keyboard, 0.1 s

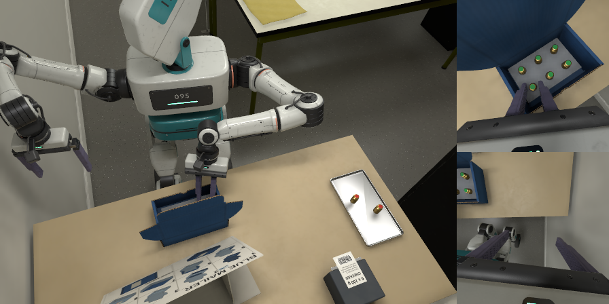R -469 852 494, 0 100 0, -99 0 -15, 128. L -59 1010 470, -5 91 -42, -99 0 12, 31. Base. Camera 1057, 1 84 55, 100 -2 0

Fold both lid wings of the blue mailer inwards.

R> a1 w3 k2 e2 x12 L> r12 s1
